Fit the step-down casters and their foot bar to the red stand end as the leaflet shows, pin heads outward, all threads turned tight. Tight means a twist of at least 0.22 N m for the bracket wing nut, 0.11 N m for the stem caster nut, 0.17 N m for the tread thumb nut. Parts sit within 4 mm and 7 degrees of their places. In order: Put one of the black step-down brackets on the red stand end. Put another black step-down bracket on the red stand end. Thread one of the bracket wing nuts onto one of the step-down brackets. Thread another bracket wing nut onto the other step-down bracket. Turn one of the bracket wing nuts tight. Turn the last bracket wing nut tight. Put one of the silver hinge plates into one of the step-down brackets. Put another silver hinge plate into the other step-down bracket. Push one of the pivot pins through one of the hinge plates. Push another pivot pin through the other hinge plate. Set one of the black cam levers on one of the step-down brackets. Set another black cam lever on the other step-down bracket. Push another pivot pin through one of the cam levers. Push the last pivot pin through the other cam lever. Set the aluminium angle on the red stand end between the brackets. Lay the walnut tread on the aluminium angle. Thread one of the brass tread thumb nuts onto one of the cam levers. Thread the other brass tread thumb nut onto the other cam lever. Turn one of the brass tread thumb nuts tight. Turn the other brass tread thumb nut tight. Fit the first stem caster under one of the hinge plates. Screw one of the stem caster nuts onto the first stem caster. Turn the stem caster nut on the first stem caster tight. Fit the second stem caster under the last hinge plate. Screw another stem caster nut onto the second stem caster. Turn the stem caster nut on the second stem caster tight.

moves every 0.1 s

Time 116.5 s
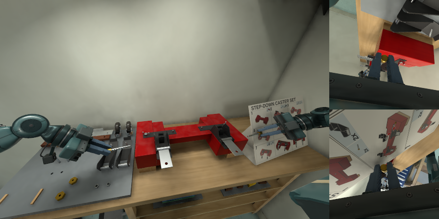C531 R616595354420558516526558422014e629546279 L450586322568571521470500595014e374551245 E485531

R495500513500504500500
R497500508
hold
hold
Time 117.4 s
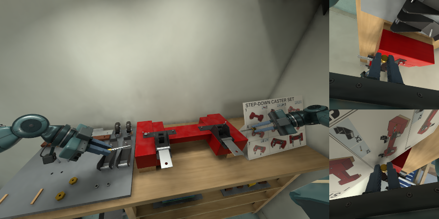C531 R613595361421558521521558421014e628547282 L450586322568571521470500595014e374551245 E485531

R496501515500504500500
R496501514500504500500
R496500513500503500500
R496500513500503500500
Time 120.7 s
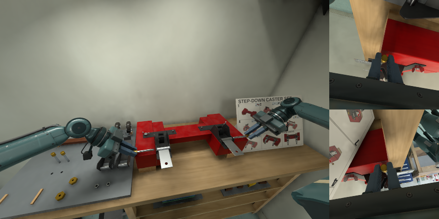C531 R601599351431571486519500402014e626547285 L472596327570571513481500598014e384557263 E485531

R492503498 L508503503500499500500e504498506
R493501499 L507500502
R493500499 L506499501
R494500499 L505500501
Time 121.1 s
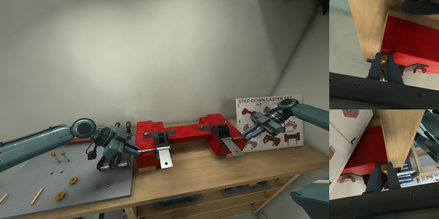C531 R598599350431571487519500402014e626547284 L475596328569571514480500598014e385557266 E485531

hold
hold
L500500500
hold
R498500500 L502500500
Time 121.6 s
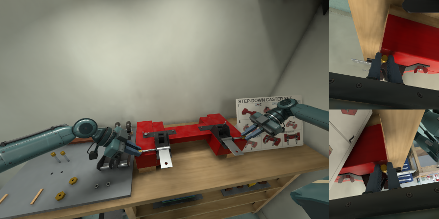C531 R597599350431571486519500402014e627547284 L476596329569571514480500598014e386557266 E485531

R490500498 L510499502
R481500497 L519499504
R476500496 L525500505
R475500496 L525500504
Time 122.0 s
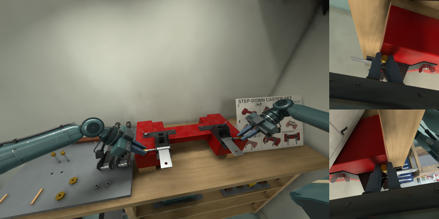C531 R591599349431571486519500402014e627546282 L483596330569571514480500598014e389557270 E485531

R479500496 L520499504
R485500497 L514499503
R489500498 L511499503
R492500499 L509499502
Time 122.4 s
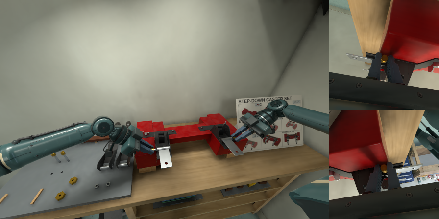C531 R584599347431571487519500402014e628546281 L489596331569571514480500598014e394557275 E485531

R495500499 L506499501
hold
L500498500501500499500
hold
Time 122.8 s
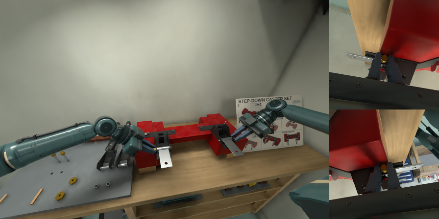C531 R583599347431571487519500402014e628546281 L491596331569571514480500598014e394557275 E485531

hold
R500500500500500500500 L500500500500500500500
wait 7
R500500500500500500512 L500500500500500500512
hold
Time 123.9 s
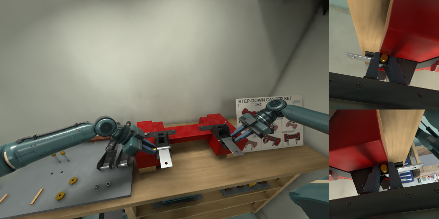C531 R583599347431571487519500402023e628546281 L491596331569571514480500598024e394557275 E485531

hold
hold
hold
R503496500 L497494499
R506489501500499500500 L491485498
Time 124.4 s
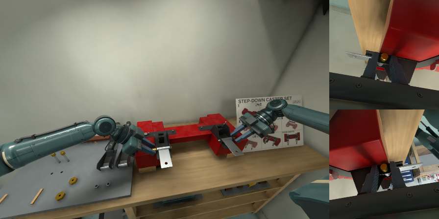C531 R584598347431571487519500402026e628546281 L490595331569571514480500598026e394557275 E485531

R507483496 L479480497502504502500
R504482489 L466482494505510506540
R491482480502497499500 L451488491510520514500
R473483475504494497540 L440494488515532523500
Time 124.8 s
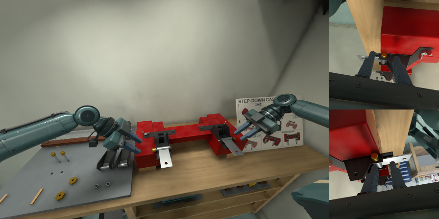C531 R582591342432572486522502403026e630544277 L474588328561579509501488599043e388552270 E485531

R456485473508489494500 L433501488518540528500e486478486
R445488474511484492500 L429504489520543530500e485479483
R439491477514480490500 L428506489520543530500e484483479
R437494481515479489500 L429507491520542530500e482488474
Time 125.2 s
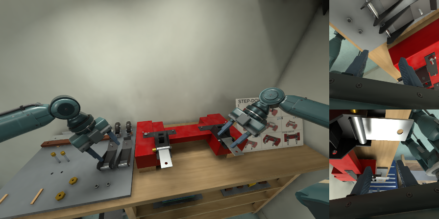C531 R560586332445582484545514412058e630543275 L445590323527596508563476574066e382544263 E485531

R436496484515478489500 L431506493519541529500e480491468
R435497485515478490500 L434505494519540528500e480493463
R435499486515478490500 L442504494516534524500
R436499488515479489500e460499560 L452502494511525518500
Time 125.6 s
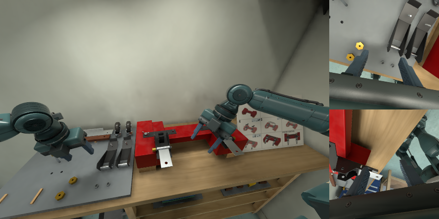C531 R533585325463592489573522435066e621545294 L420591320499597526596493527066e374541248 E485531

R435499491515479489500e449495562 L465501496507515511500
R434500492516478490500e437493560 L476501497503507505500
R434501493516478490500e427492554 L486501498501502502500
R434502494515479489500e420489546
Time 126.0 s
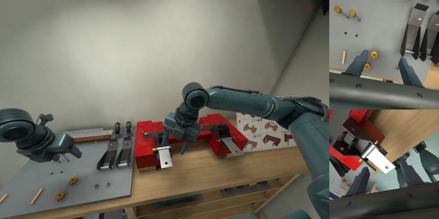C531 R506585322479598502592520466066e596543318 L411592319495595530598500517066e371542239 E485531

R433502496515479490500e416487535
R433503498515478490500e415484523
R432504500515478490500e415486513
R433505502515479490500e418488503
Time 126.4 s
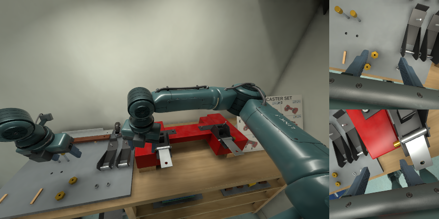C531 R478587321491598519600509499066e560537328 L411592319495595530598500517066e371542239 E485531

R437507505513482492500
R444509508510487494500
R456510512506492496500
R469512515503495498500
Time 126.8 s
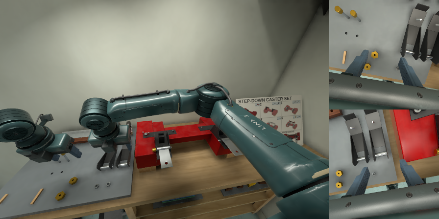C531 R457590324496595530599499517066e534535325 L411592319495595530598500518066e371542239 E485531

R482518514
R493525508
R499532503
R500535500e501517501
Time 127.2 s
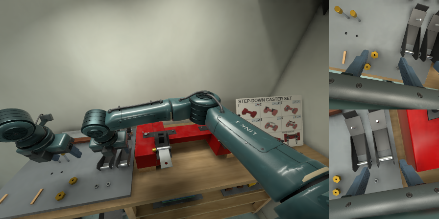C531 R453601327495595531598499518066e530541324 L411592319495595530598500517066e371542239 E485531

R500532500e501514500
R500524500e500509500
R500513500e501506500
R500505500
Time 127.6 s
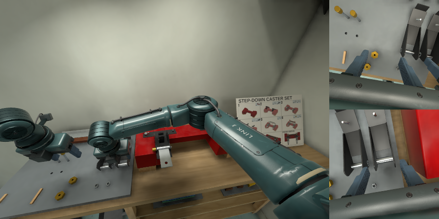C531 R453609327495595531598500518066e530545324 L411592319495595530598500518066e371542239 E485531

hold
hold
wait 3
R500499500
hold
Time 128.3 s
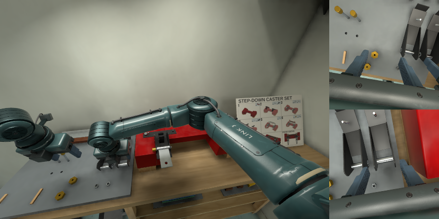C531 R453609327495595531598500518066e529545324 L411592319495595530598500518066e371542239 E485531

hold
R500501501
R499506503
R499513505499501500500
R499519507
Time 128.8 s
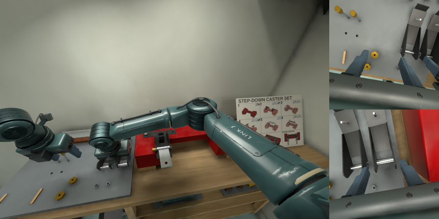C531 R453612328495595530598500518066e529547324 L411592319495595530598500518066e371542239 E485531

R499521508
R500518506
R500513504500500500460
R500507502500500500460
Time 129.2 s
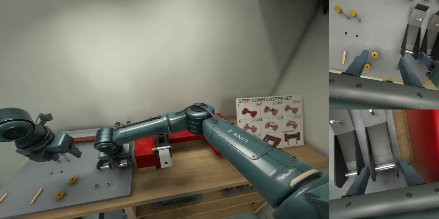C531 R453619331495595530599500517065e529551323 L411592319495595530598500518066e371542239 E485531

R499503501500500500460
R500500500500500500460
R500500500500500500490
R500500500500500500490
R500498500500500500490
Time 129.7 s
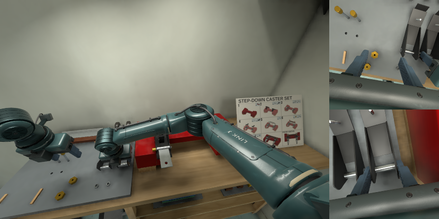C531 R453620331495595530598500517052e529551323 L411592319495595530598500518066e371542239 E485531

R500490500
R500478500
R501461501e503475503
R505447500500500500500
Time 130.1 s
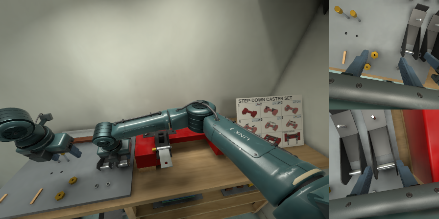C531 R453611331495595529599500517053e529546324 L411591319495595530598500518066e371542239 E485531

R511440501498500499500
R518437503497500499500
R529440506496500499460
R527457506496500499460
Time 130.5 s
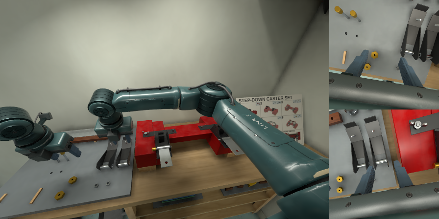C531 R460585333496596526599500517038e538534326 L411591319495595530598500517066e371541239 E485531

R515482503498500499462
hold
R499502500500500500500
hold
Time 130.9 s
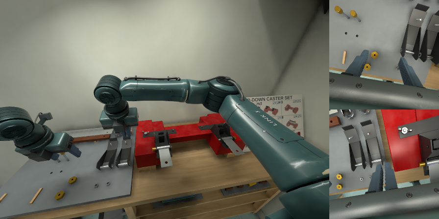C531 R464581333496597524598499517002e541532326 L411591319495595530598500518066e371541239 E485531

hold
R497507499500500500540
R494516497501500500540
R491527494501499500540
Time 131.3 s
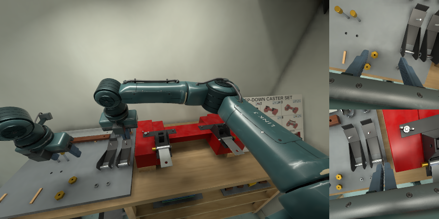C531 R463584333496597525598499517009e540533326 L411591319495595530598500518066e371541239 E485531

R488534493502499500540
R486539492502499500540
R485540492503499501539
R487535493
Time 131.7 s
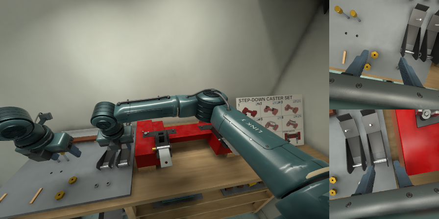C531 R457599330496596528598499519045e534541326 L411591319495595530598500518066e371541239 E485531

R490528494502499500500e489511497
R493520496501499500500
R495513497
R497506499
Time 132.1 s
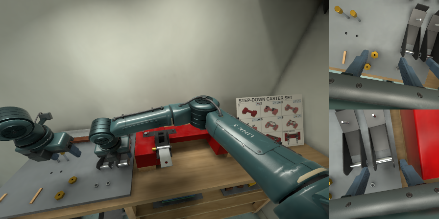C531 R454608328495596529598499520066e531545324 L411591319495595530598500518066e371541239 E485531

hold
R500500500
hold
R500501500
R500506502
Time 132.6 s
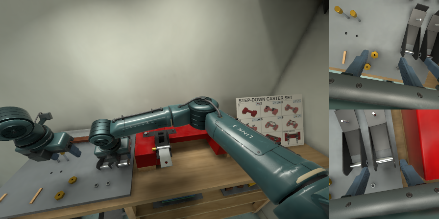C531 R454609328495596529598499520066e530546324 L411591319495595530598500517066e371541239 E485531

R499513504501501500500
R498519506
R498522506
R499519506
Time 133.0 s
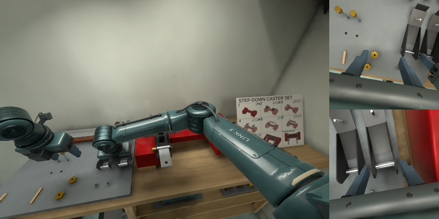C531 R453617330495595530598499519066e529550324 L411591319495595530598500518066e371541239 E485531

R500514504500500501460
R500506503500500501460
R500502501500500500460
R499500500500500500460
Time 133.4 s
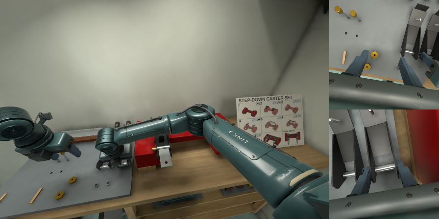C531 R453619331495595530598499519052e529552324 L411591319495595530598500518066e371541239 E485531

R500500500500500500490
R500500500500500500490
R500498500500500500490
R500490500
R500478500e500486501
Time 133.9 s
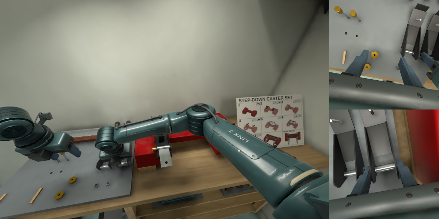C531 R453617331495596529598500519052e530551324 L411591319495595530598500518066e371541239 E485531

R501461500e503476503
R504447500e505472503
R511439501499500499500e514470504
R518434504497500499500e520467504
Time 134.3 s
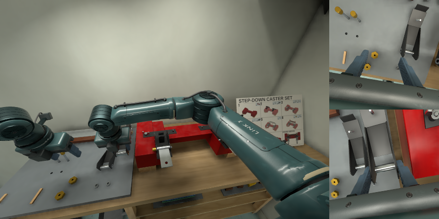C531 R456596331495596527598499519052e533542325 L411592319495595530598500517066e371542239 E485531

R529438507496500500500e527468504
R538444509497500500500
R548452512497500499500
R556462514496500499500
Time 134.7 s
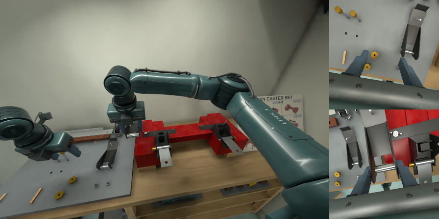C531 R473574335496598521598500519052e547530327 L411591319495595530598500517066e371541239 E485531

R562473516496500499500
R565481517496500499500e559497496
R568488517496500499500e559501492
R568493517496500499500e558504488
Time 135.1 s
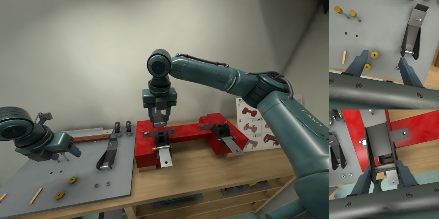C531 R499567342497599515598500519052e571529326 L411591319495595530598500517066e371541239 E485531

R568498517496500499500e556507484
R568500518496500499500e552509481
R568502517496500499500e546508479
R567503517496501498500e541508478 L501500500
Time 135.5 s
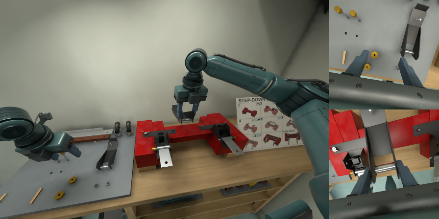C531 R527567350498600508598500520052e593532318 L411591319495595530598500517066e371541239 E485531

R567503517496501498500e537508477 L508505502
R567502517496500499500e534508476 L518512505
R565500517497500499500e528505478 L530521509
R560498516498500499500e522504481 L539526511
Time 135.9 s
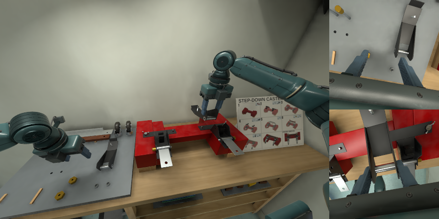C531 R555569357500600501598500519052e607536309 L420597321495595530598500518066e373543245 E485531

R550496513499500499500e515503486 L539527510
R540494510e510500490 L534522509
R527493507500500500500e507498492 L525516507
R517493505 L517510504
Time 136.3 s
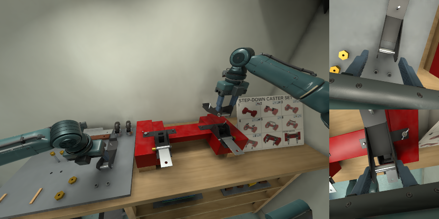C531 R570566361500600500598500519052e612536304 L432606325494595530598500518066e379546258 E485531

R508496503 L508505502
hold
hold
hold
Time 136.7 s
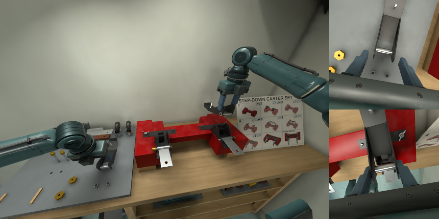C531 R571566362500600500598500519052e612536304 L434606325495595530598500518066e380547259 E485531

hold
L500507501
L501514503500501499500
L500521505
L499522506
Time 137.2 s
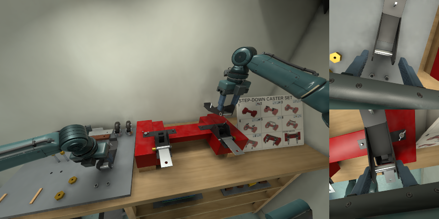C531 R571566362500600500598500519052e612536304 L434611327496595530599499517066e380550260 E485531

L500519505
L500513504500500500460
L500507502500500500460
L499502501500500500460
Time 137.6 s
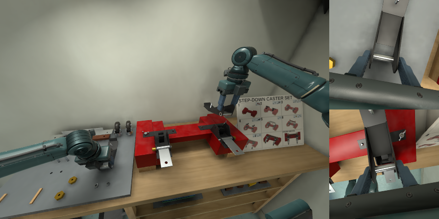C531 R571566362500600500598500519052e612536304 L434618328496595530599499517054e381553261 E485531

L500500500500500500460
L500500500500500500490
L500500500500500500490
L500498500500500500490
L500491500
L501480501
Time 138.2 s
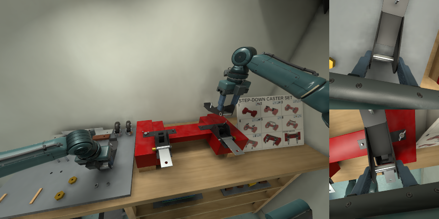C531 R571566362500600500598500519052e612536304 L434617328496596529599499517052e382552261 E485531

R500498499 L507465503500500500500
L515455505499500500500e506477512
L527451509497500500500
L537452512495500500500
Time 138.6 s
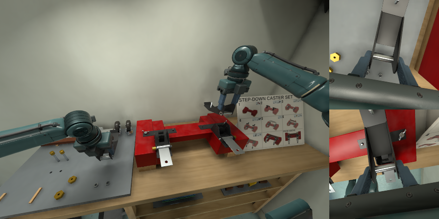C531 R571565362500600500598500519052e612535304 L440599330496597526599500517052e385543266 E485531

L545454514494499499500
L548457515494499499500
L549460515494500499500
L551462516494500499500e548478530
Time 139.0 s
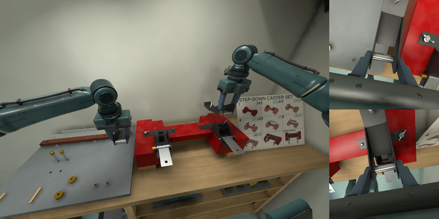C531 R571565362500600500598500519052e612535304 L459581336497599515598500518052e401535282 E485531

L553465516493499499500e555478528
L554467517493499499500e560481524
L553471516494500498500e561486519
L549475515496500498500e559486513
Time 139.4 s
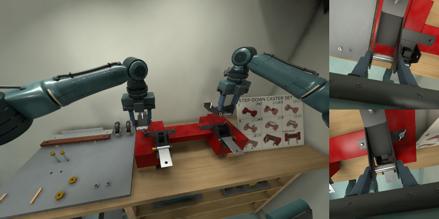C531 R571566362500600500598500519052e612536304 L481569343499600503598500518052e425528292 E485531

L541481513497499499500
L533486511
L524492509500500500500
L515496506
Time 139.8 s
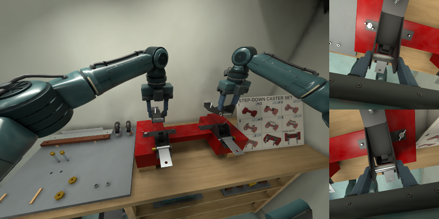C531 R571566362500600500598500519052e612536304 L496564348500600499598500519052e445525294 E485531

L507498503
hold
hold
hold
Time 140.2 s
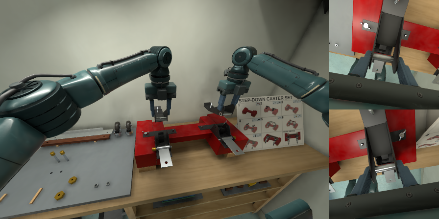C531 R571566362500600500598500519052e612536304 L498564348500600500598500518052e448525294 E485531

R500503499 L500503498
R500508498501501500500 L500508497
R499512497 L500513496
R498514497501501499500 L500516495
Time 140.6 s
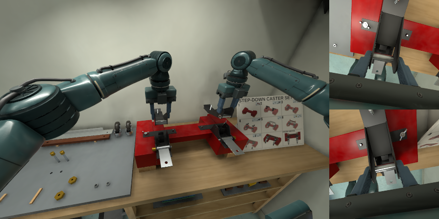C531 R571570361500600500598500518052e613537303 L498568347500600500598500518052e446527295 E485531

R499517498 L500518496
R500519499 L500519499
R500519500 L500519500
R500517500 L501517500
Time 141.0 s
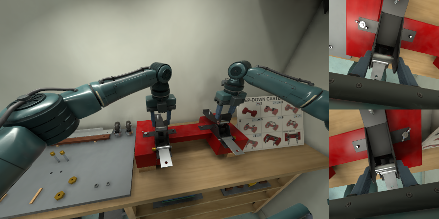C531 R571578361501600500598499518052e614539302 L498576347500600500598500519052e443532296 E485531

R500516500 L500516499
R500515500 L500515499
R500513499 L500513500e497505500
R500510499 L500510500e498503500
